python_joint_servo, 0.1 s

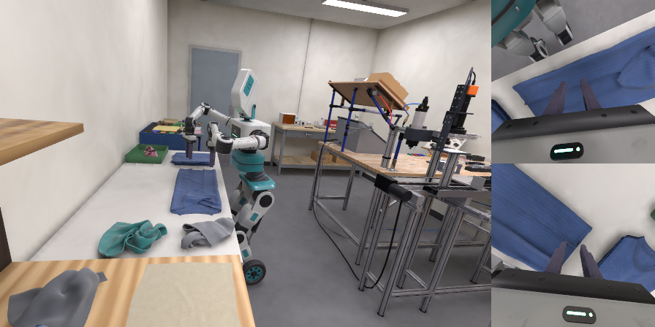R joints 118 34 -117 105 -70 75 45, 441 -151 940, 0 0 -100, 31 -95 0, 36. L joints 89 29 -77 125 97 -101 72, 317 83 953, 0 1 -100, 40 92 0, 36. Torso joints 330. Base. Camera 684 1626 1455, -35 -89 -29, -94 34 9
right.servo_j([2.053, 0.594, -2.037, 1.831, -1.227, 1.312, 0.784])
right.gripper.move(0.036)
left.servo_j([1.559, 0.513, -1.351, 2.181, 1.690, -1.758, 1.264])
left.gripper.move(0.036)
torso.move(0.330)
base.move(0.000, 0.000, 0.000)

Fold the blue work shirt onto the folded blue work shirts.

right.servo_j([2.046, 0.607, -2.053, 1.823, -1.234, 1.298, 0.859])
left.servo_j([1.556, 0.371, -1.381, 2.117, 1.659, -1.736, 1.383])
